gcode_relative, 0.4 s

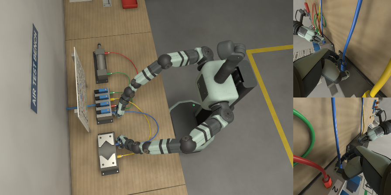R 703 16 39, 68 -13 -72, 0 98 -17, 4, tips 19 27 92, 15 49 93, 5 38 52, -8 36 47. L 708 229 37, 68 13 -72, 0 98 18, 4, tips 16 -27 90, 15 -50 92, 5 -38 53, -8 -36 47. Base. Camera 665 551 1522, -12 -38 -92, -98 17 6

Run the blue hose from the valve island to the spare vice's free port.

T1 G91 G1 X2.9 Y0.3 Z1.3 A0.0 B-0.1 C0.0 S5.9
T1 M100 (thumb) 1.0 -12.5 6.5
T1 M100 (index) -2.0 12.0 7.0
T2 G91 G1 X3.7 Y0.4 Z1.7 A0.0 B0.0 C0.0 S6.6
T2 M100 (thumb) -1.5 11.5 5.5
T2 M100 (index) -2.0 -11.5 6.5
M100 (base) -0.8 -0.1 0.0
